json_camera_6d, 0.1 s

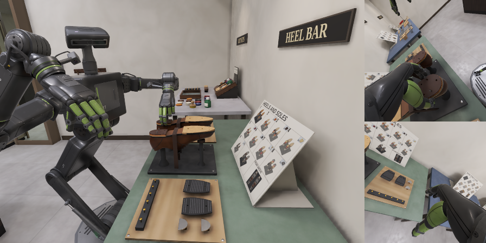R -234 19 483, 4 95 32, 95 6 -31, 96, tips 15 -12 123, 21 106 124, 4 106 125, -13 107 122, -28 104 102. L -85 -7 983, 6 95 31, 10 -31 95, 65, tips 15 -7 124, 24 -87 125, 6 -86 125, -10 -42 62, -22 -41 57. Base. Camera 1285, -4 -95 -32
{"right": {"position": [-0.234, 0.019, 0.483], "rotation": [0.316, -0.320, 0.893, 0.948, 0.065, -0.313], "gripper": 0.096, "thumb": [0.015, -0.012, 0.123], "index": [0.021, 0.106, 0.124], "middle": [0.004, 0.106, 0.125], "ring": [-0.013, 0.107, 0.122], "little": [-0.028, 0.104, 0.102]}, "left": {"position": [-0.085, -0.007, 0.983], "rotation": [-0.993, 0.022, 0.116, 0.103, -0.310, 0.945], "gripper": 0.065, "thumb": [0.015, -0.007, 0.124], "index": [0.024, -0.087, 0.125], "middle": [0.006, -0.086, 0.125], "ring": [-0.010, -0.042, 0.062], "little": [-0.022, -0.041, 0.057]}, "base": [0.000, 0.000, 0.000]}

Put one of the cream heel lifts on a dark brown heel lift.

{"right": {"position": [-0.234, 0.019, 0.483], "rotation": [0.316, -0.319, 0.893, 0.948, 0.064, -0.313], "gripper": 0.096, "thumb": [0.015, -0.012, 0.123], "index": [0.021, 0.106, 0.124], "middle": [0.004, 0.106, 0.125], "ring": [-0.013, 0.107, 0.122], "little": [-0.028, 0.104, 0.102]}, "left": {"position": [-0.086, -0.013, 0.981], "rotation": [-0.993, 0.023, 0.116, 0.103, -0.309, 0.945], "gripper": 0.065, "thumb": [0.015, -0.007, 0.124], "index": [0.024, -0.086, 0.125], "middle": [0.006, -0.086, 0.126], "ring": [-0.010, -0.042, 0.064], "little": [-0.021, -0.040, 0.058]}, "base": [0.000, 0.000, 0.000]}
